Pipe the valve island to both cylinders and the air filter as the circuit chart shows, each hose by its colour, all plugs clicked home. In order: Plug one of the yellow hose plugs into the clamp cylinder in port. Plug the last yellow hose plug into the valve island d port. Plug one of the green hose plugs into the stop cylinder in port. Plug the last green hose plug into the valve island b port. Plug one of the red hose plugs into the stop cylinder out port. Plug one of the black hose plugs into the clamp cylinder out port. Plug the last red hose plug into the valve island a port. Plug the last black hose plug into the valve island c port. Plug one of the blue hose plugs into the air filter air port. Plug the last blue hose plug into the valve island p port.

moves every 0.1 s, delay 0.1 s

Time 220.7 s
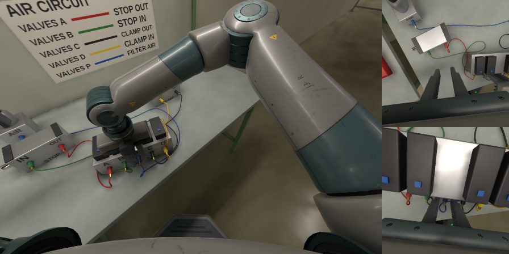C550 R456621307500600499591500542029e532528334 L384568304500600500587500550030e337538244

R501488499
R501474499501500500540
R501458498
R502446496
R504439492
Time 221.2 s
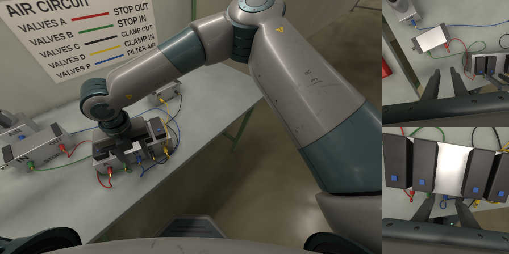C550 R456612306500600500591500542069e534521333 L384569304500600500587500550030e337538244

R506436489
R508438486e509465489
R508443485e507467488
R506454487e505474489
R505466490e503483492
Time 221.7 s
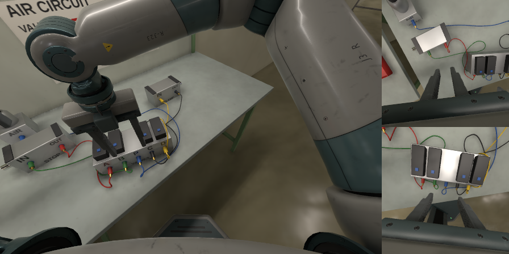C550 R458588302500600500591500542069e538508329 L384569304500600500587500550030e337538244

R503481494e501491496
R502491497
hold
hold
hold
